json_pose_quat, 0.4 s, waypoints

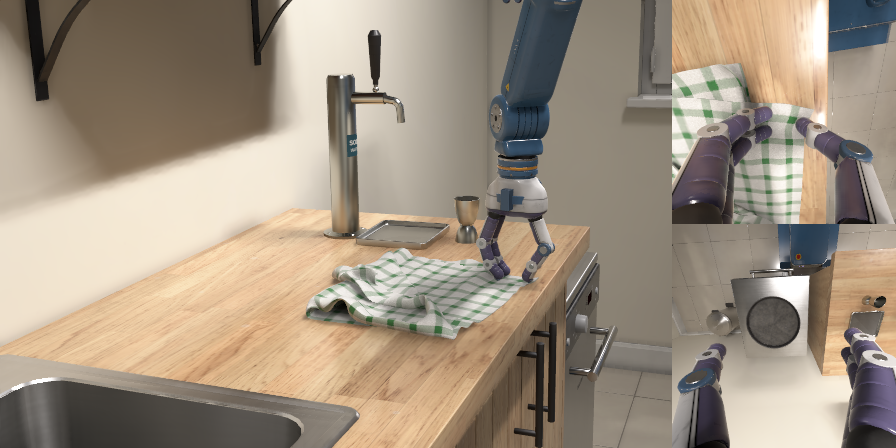R 531 -234 1334, 0 0 -100, 0 100 0, 126, tips 0 -75 146, 12 74 147, -12 74 147. L 400 350 928, 2 0 -100, -98 19 -2, 25, tips 0 22 145, 12 -21 147, -12 -21 146. Camera 76 1709 1340, 40 -88 -23, -91 -41 -4
{"right": {"position": [0.531, -0.234, 1.334], "rotation": [0.001, 0.001, -1.000, 0.000], "gripper": 0.126, "thumb": [0.000, -0.075, 0.146], "index": [0.012, 0.074, 0.147], "middle": [-0.012, 0.074, 0.147]}, "left": {"position": [0.400, 0.350, 0.928], "rotation": [0.007, -0.636, 0.772, -0.006], "gripper": 0.025, "thumb": [0.000, 0.022, 0.145], "index": [0.012, -0.021, 0.147], "middle": [-0.012, -0.021, 0.146]}}

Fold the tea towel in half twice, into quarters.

{"right": {"position": [0.532, -0.234, 1.334]}, "left": {"position": [0.403, 0.350, 0.924], "rotation": [0.008, -0.636, 0.772, -0.008], "gripper": 0.013, "thumb": [0.000, 0.015, 0.145], "index": [0.012, -0.013, 0.147], "middle": [-0.012, -0.013, 0.146]}}
